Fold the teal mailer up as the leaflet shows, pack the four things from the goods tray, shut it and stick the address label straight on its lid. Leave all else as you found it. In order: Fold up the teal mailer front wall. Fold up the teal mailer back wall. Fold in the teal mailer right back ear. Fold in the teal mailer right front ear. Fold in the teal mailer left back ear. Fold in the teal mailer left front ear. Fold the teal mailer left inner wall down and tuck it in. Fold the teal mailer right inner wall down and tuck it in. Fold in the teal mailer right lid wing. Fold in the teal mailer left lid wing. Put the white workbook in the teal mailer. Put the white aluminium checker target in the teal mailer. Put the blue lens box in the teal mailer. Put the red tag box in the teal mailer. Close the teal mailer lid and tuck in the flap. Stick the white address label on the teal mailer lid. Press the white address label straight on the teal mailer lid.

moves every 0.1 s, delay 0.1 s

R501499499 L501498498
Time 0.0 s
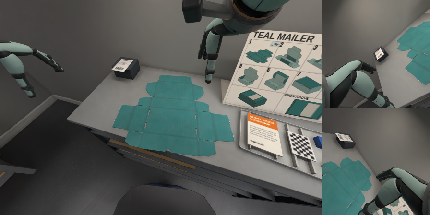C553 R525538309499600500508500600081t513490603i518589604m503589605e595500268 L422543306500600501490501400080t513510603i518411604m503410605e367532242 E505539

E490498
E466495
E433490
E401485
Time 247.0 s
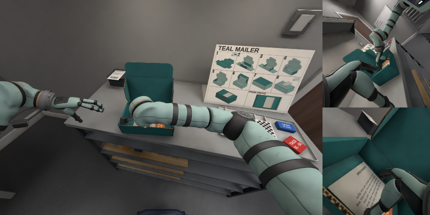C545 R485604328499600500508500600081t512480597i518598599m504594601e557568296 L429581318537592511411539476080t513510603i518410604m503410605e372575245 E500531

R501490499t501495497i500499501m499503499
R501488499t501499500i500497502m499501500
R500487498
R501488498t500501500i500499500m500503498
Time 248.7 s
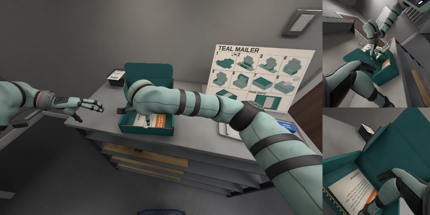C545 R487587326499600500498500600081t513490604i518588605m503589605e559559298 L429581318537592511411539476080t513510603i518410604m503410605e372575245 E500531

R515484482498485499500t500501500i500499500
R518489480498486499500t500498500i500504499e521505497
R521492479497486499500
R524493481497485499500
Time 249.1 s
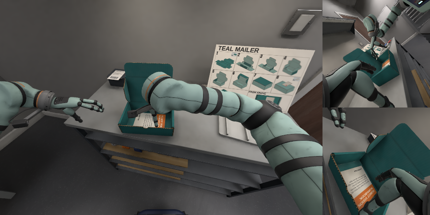C545 R493581318500600498476502597081t513492604i517584606m503587605e568558297 L429581318537592511411539476080t513510603i518410604m503410605e372575245 E500531

R527494483497485499500
R528496488497486499500
R529497494498486500500e527518487
R532497498499485500500
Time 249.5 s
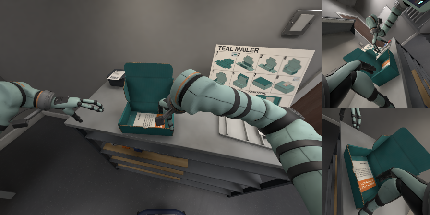C545 R505579312502600495455506589081t513492604i518587605m503587605e581561294 L429581318537592511411539476080t513510603i518410604m503410605e372575246 E500531

R536497499499485500500
R540498499500486500500e531519478
R543498500500486500500
R544498500500485500500e529517474
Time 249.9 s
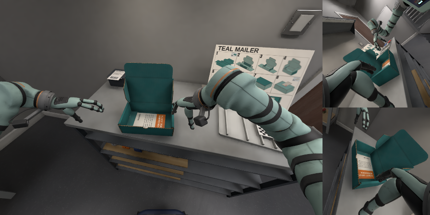C545 R521579312502600495436505576081t513492604i518587605m503587605e595569285 L429581318537592511411539476080t513510603i518410604m503410605e372575245 E500531

R545499500500486500500
R546499501500487500500e524512473
R546499501500488500500
R546500501500490500500e519509475
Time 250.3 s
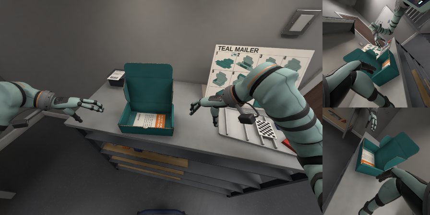C545 R541578313502600497421504561081t513492604i518587605m503587605e608576273 L429581319537592511411539476080t513510603i518410604m503410605e372575246 E500531

R546501501500493500500
R546502502500494500500e513507478
R545502503501494500500
R544502503500494500500
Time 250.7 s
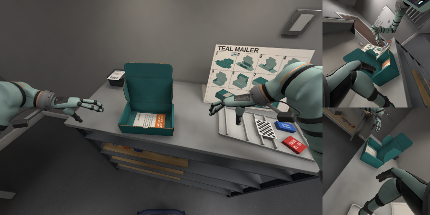C545 R560579314501600498414502551081t513492604i518587605m503587605e616579262 L429581319537592511411539476080t513510603i518410604m503410605e372575246 E500531

R545503503500493500500e508502486
R545504503500493500500
R545505503500494501500
R545506503500495501500e504500492
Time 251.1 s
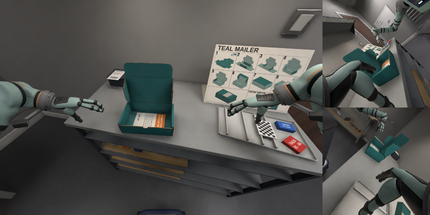C545 R580581316500600499409500541081t513492604i518587605m503587605e620580254 L429580318537592511411539476080t513510603i518410604m503410605e372575246 E500531

R545508503500495500500
R543511503500496499500
R541514502500497499500e500501498
R537516501
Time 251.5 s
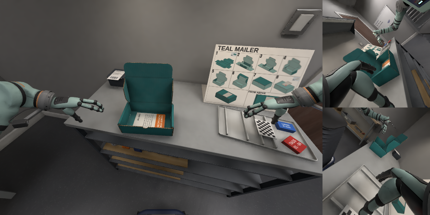C545 R600585317498600500406499535081t513492604i518587605m503587605e622579250 L429580319537592511411539476080t513510603i518410604m503410605e371575246 E500531

R533516501499499499500
R526513500
R519509500500499499500
R510505499
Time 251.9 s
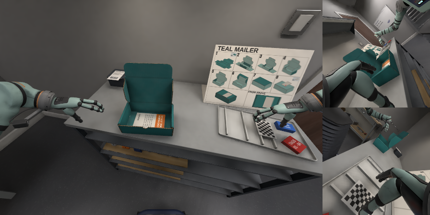C545 R613592318498600500406499533081t513492604i518587605m503587605e622580249 L429581319537592511411539476080t513510603i518410604m503410605e371575246 E500531

hold
hold
hold
hold
hold
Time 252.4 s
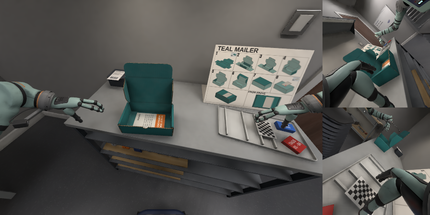C545 R614593318499600500405499532081t513492604i518587605m503587605e622580249 L429581319537592511411539476080t513510603i518410604m503410605e372575246 E500531

R499498500
hold
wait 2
R500504499
R501509499
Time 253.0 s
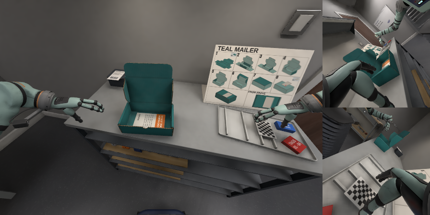C545 R614593318499600500405499532081t513492604i518587605m503587605e622580249 L429581319537592511411539476080t513510603i518410604m503410605e372575246 E500531

R502511498e494510503
R501511498
R501511499
R502509499
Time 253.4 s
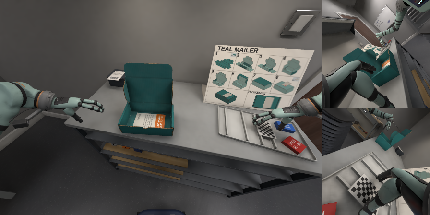C545 R615598318499600500405499532081t513492604i518587605m503587605e620584249 L429581319537592511411539476080t513510603i518410604m503410605e372575246 E500531

R501505498
hold
hold
hold
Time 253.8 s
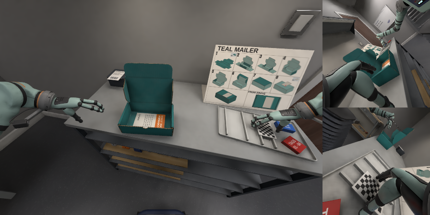C545 R615602318499600500405499532081t513492604i518587605m503587605e620586249 L429581319537592511411539476080t513510603i518410604m503410605e372575246 E500531

Rt500504500i500496500m500495500
hold
Ri500496500m500495500
Ri500496500m500495500
Ri500495500m500495500
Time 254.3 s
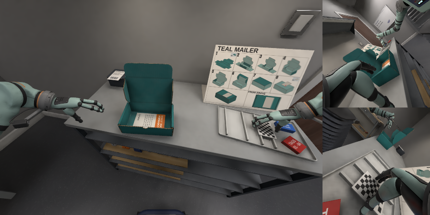C545 R615602318499600500405499532073t513496604i517582605m504581605e620586249 L429581319537592511411539476080t513510603i518410604m503410605e372575246 E500531

Rt500502500m500495500
Rt500502499i500496500m500495500
Rt500504500i500495500m500495500
Rt500504500i500495500m500495500
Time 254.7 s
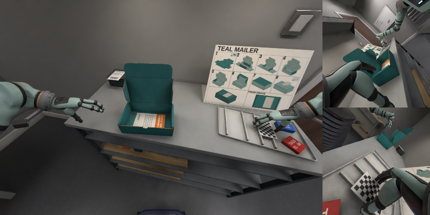C545 R615601318499600500405499532064t513499605i517576605m504575605e620586249 L429581319537592511411539476080t513510603i518410604m503410605e372575246 E500531

Rt500502500i500495500m500498500
Rt500503500i500499500
Rt500509501i500496500m500498500
Rt500515501i500493500m500496500
Rt500515501i500492500
Rt500514500i500491500m500494499
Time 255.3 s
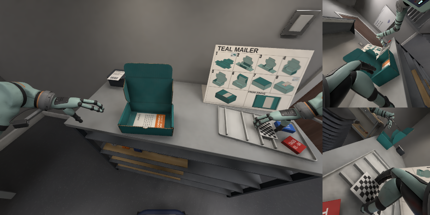C545 R615602318499600500405499532060t513501605i517573605m504574605e620586249 L429581319537592511411539476080t513510603i518410604m503410605e372575246 E500531

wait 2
R499493499
R498487499
R497485498
R497485498
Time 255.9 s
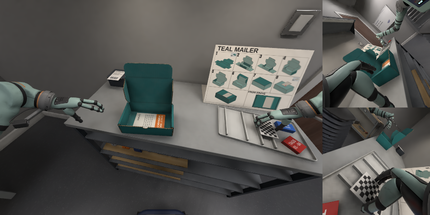C545 R615599318499600500405499532059t513501605i518573605m504573605e620584249 L429581319537592511411539476080t513510603i518410604m503410605e371575246 E500531

R498485498
R498486498
R498491498
hold
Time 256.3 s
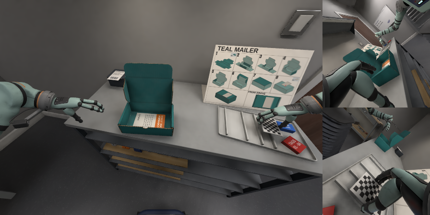C545 R614593318499600500405500532059t513501605i518573605m504573605e622580249 L429581319537592511411539476080t513510603i518410604m503410605e372575246 E500531

R500498499
hold
R498497499
R491494499500502500500e498504503
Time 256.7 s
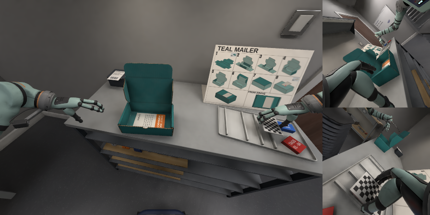C545 R614593318499600500405499532059t513501605i518573605m504573605e623580249 L429581319537592511411539476080t513510603i518410604m503410605e372575246 E500531

R482490499500504500500
R473486500500506500500
R467483500500508500500
R464484500500509500500e495504505
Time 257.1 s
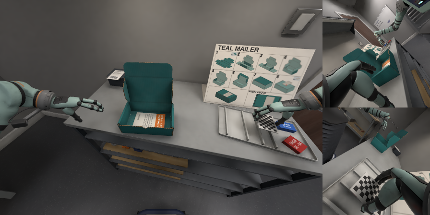C546 R605588318500600499408500539059t513501605i518573605m504573605e622580248 L429580318537592511411539476080t513510603i518410604m503410605e371575245 E500531

R463487500500509500500
R462490499500509501500
R461492498500509501500e494506507
R461494499501510501500
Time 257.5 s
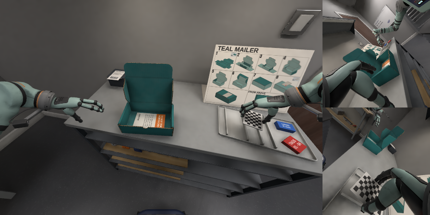C545 R588583318500600499415501552059t513501605i518573605m504573605e621582250 L429581319537592511411539476080t513510603i518410604m503410605e372575246 E500531

R462495499501510501500
R461495498500510501500e493502512
R461494498500510501500
R461495498500510501500
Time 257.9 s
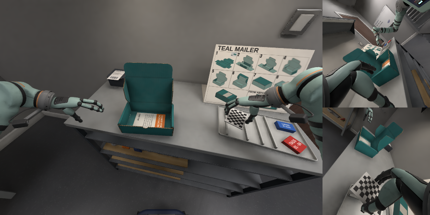C545 R571582318500600499424500565059t513501605i518573605m504573605e619583254 L429580318537592511411539476080t513510603i518410604m503410605e372575246 E500531

R462496498500510501500e489498518
R462497498501510501500t501514500m500495500
R461497498501510500500
R461497498500510500500e485492524
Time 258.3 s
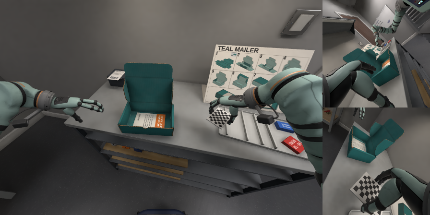C545 R554581317500600500435500576059t513501605i518573605m504573605e615581262 L429581319537592511411539476080t513510603i518410604m503410605e372575246 E500531

R462497498500511501500
R464498498500511501500
R467498497500512501500e481490525
R469498498501512501500
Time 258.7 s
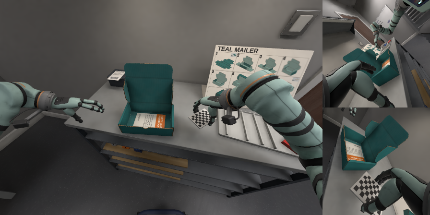C545 R537581317500600499448500586059t513501605i518573605m504573605e609575273 L429581319537592511411539476080t513510603i518410604m503410605e372575246 E500531

R470498498501512501500
R470498497500512500500
R471499497500512500500e474485522
R471499498500512501500
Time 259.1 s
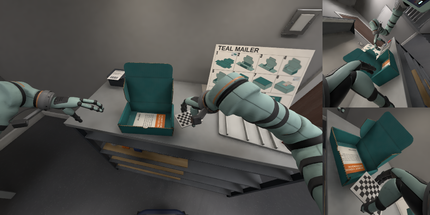C545 R524580316500600500466500594059t513501605i518573605m504573605e599568283 L429580318537592511411539476080t513510603i518410604m503410605e372575245 E500531

R470499498500512501500
R469499498501512501500
R467498499501512501500e463484517
R465499501500510500500
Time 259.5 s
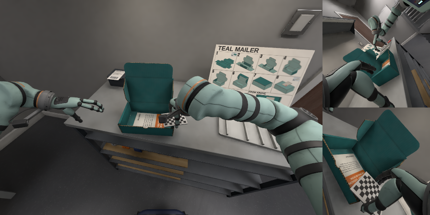C545 R510581316500600501484499599059t513501605i518573605m504573605e586559292 L429581318537592511411539476080t513510603i518410604m503410605e372575245 E500531

R464500505500508500500
R464500508500507501500
R465500511500507501500e461500506
R467502513500507501500
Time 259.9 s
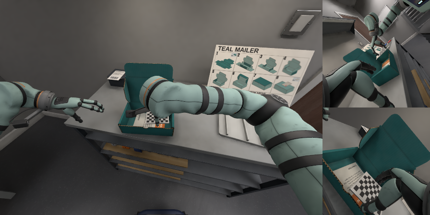C545 R494582319500600500497500600059t513501605i518573605m504573605e569553298 L429581319537592511411539476080t513510603i518410604m503410605e372575246 E500531

R468505516501507501500
R474512518501505501500
R482521517
R491527511501501501500
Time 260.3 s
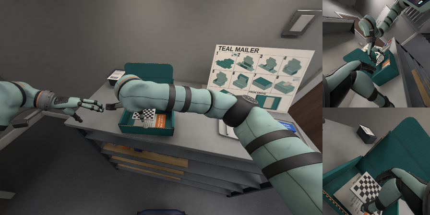C545 R480587327501600500506500600059t513501605i518573605m504573605e553554298 L429581318537592511411539476080t513510603i518410604m503410605e372575246 E500531

R498528505
R501524501e501523496
R501517499
R501508499
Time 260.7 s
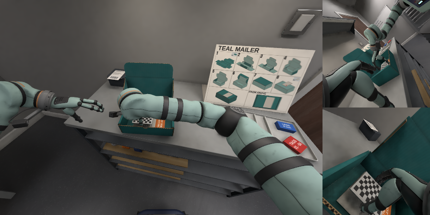C546 R479598329500600500507500600059t513501605i518573605m504573605e550564297 L429580318537592511411539476080t513510603i518410604m503410605e372575245 E500531

R501501499
hold
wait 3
R502498499
R503498498
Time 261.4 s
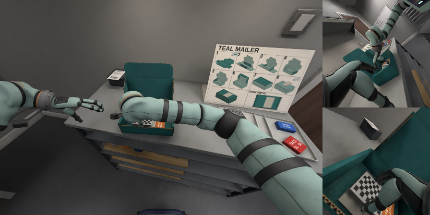C545 R479600329500600501507499600059t513501605i518573605m504573605e550566296 L429580318537592511411539476080t513510603i518410604m503410605e372575245 E500531

hold
hold
hold
R501499499
R501500499
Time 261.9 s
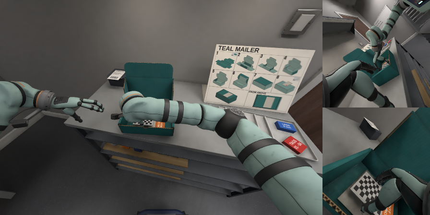C545 R479600329500600501507499600059t513501605i518573605m504573605e551566296 L429580318537592511411539476080t513510603i518410604m503410605e372575245 E500531

R501501499
R501502499
R501502499
R501502499
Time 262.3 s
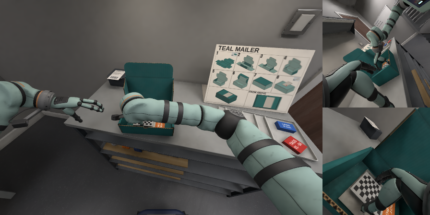C545 R479601329500600501507499600059t513501605i518573605m504573605e551567296 L429580318537592511411539476080t513510603i518410604m503410605e372575245 E500531

R501502499
R501502498
R501498498
hold
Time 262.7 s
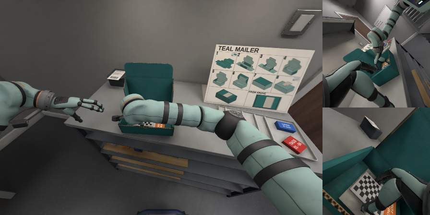C545 R479602329500600501507499600059t513501605i518573605m504574605e551567296 L429580318537592511411539476080t513510603i518410604m503410605e372575246 E500531

hold
R501498499
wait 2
Rt500507501i500496500m500497500
Rt500499500i500499500m500499500
Ri500501500m500501500
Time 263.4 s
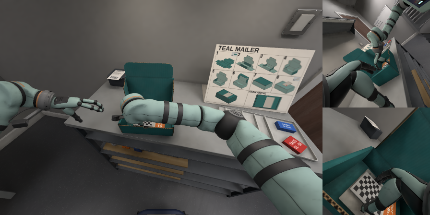C545 R479602329500600501507499600060t513500605i518573605m504573605e551567296 L429580318537592511411539476080t513510603i518410604m503410605e372575245 E500531

Rt500499500i500502500m500502500
Rt500499500i500503500m500503500
Rt500498500i500503500m500504500
Rt500496500i500507500m500508500
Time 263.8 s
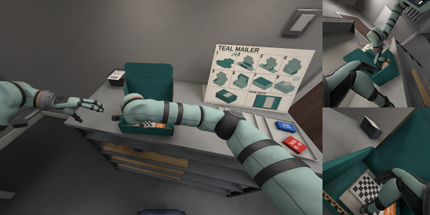C545 R479602329500600501507499600065t513498605i518576605m504576605e551567296 L429580318537592511411539476080t513510603i518410604m503410605e372575245 E500531

Rt500498500
hold
hold
Ri500501500
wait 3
R502486498
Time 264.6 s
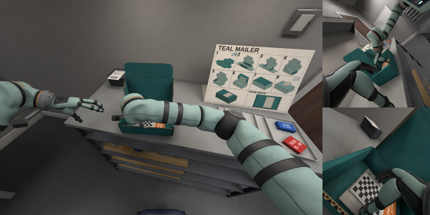C545 R479602329500600501507499600074t513496605i518583605m503583605e551567296 L429580318537592511411539476080t513510603i518410604m503410605e372575245 E500531

R503472497
R507463492
R513460487
R524466482
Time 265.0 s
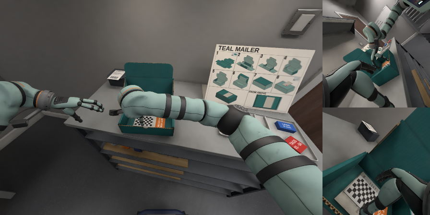C546 R480592328500600501507499600074t513496605i518583605m503583605e552561297 L429580318537592511411539476080t513510603i518410604m503410605e372575245 E500531

R535476479499501500500
R542486481499502500500
R545493485e541491496
R547497489499502499500
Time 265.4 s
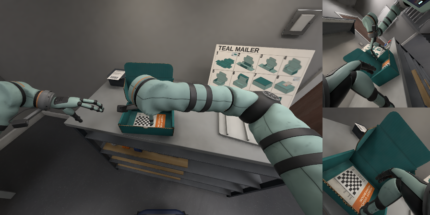C545 R494581320499600501508499600074t513496605i518583605m503583605e565550298 L429580318537592511411539476080t513510603i518410604m503410605e372575245 E500531

R545498494499503499500e540501490
R528498497
R510499498
hold
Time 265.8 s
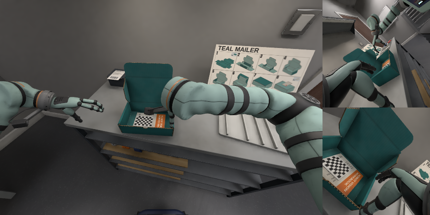C545 R510581317499600501511499599074t513496605i518583605m503583605e581549295 L429580318537592511411539476080t513510603i518410604m503410605e372575245 E500531

hold
hold
hold
R522498501500501500500t499505500i500495500m500495500
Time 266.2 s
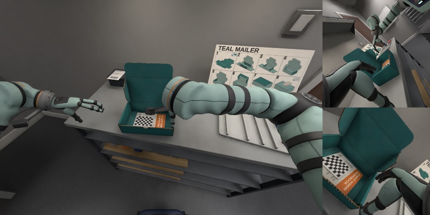C545 R511581317500600500511500599074t513496605i518583605m503583605e581549295 L429581318537592511411539476080t513510603i518410604m503410605e372575245 E500531

R542498504500503500500i500490500m500490500
R549499506500504500500i500496500m500495500e540512480
R549499508500504500500t500504500i500496500m500495500
R547499508500503500500t500504500i500497500m500497500
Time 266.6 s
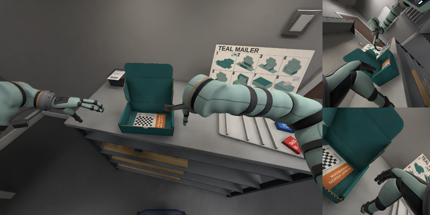C545 R525581319499600500514500599062t512501605i518575606m504576605e594552289 L429581318537592511411539476080t513510603i518410604m503410605e372575246 E500531

R546499507500503500500t500504500e533513475
R548500505500504499500i500499500
R549501502500504499500t500508500i500496500m500497500
R549500499t500501500i500500499m500499500e529505466
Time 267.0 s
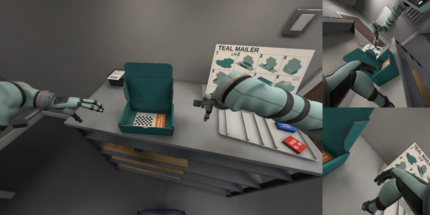C546 R546581322499600500520500598056t512505605i518573606m504573605e610556277 L429580318537592511411539476080t513510603i518410604m503410605e372575245 E500531

R548501497501502500500i500501500m500501500
R548501497500503500500i500502500m500501500
R548501498500503499500e521498463
R548502497500503499500
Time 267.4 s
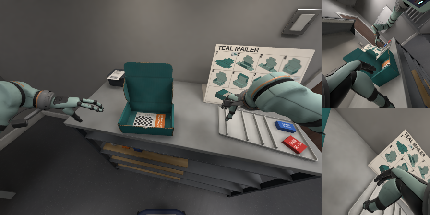C545 R567582322499600500523500597054t512506605i518573605m504572605e623556260 L429580318537592511411539476080t513510603i518410604m503410605e371575245 E500531

R548502496
R548502496500502500500e513492465
R547502496500503499500
R547503496500503499500e507496472
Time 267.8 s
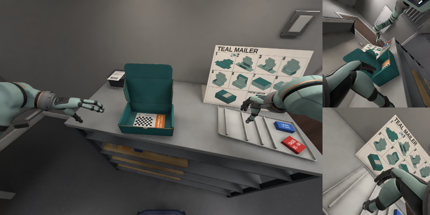C545 R589584322499600500526500597054t512506605i518573605m504572605e631553243 L429581319537592511411539476080t513510603i518410604m503410605e372575246 E500531

R548503496500503500500
R548505496e503513480
R547506497500502499500
R547508497500502499500
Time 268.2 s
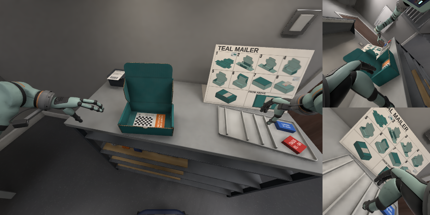C545 R610586321499600501529500596054t512506605i518573605m504572605e633554231 L429581319537592511411539476080t513510603i518410604m503410605e372575246 E500531

R546510497500502499500e500521492
R542510498500502499500
R537509499500502499500
R529506498
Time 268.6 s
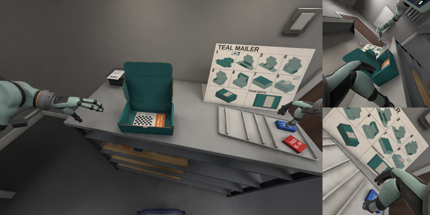C546 R630588319499600501532500595054t512506605i518573605m504572605e633561226 L429580318537592511411539476080t513510603i518410604m503410605e371575246 E500531

R521505497500501500500
R511503498500501500500
hold
hold
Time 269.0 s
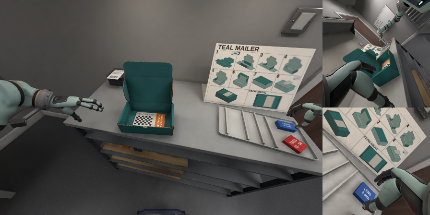C546 R640591319499600501533499594054t512506605i518573605m504572605e633564225 L429580318537592511411539476080t513510603i518410604m503410605e371575246 E500531

hold
hold
hold
R499498499
R498498499
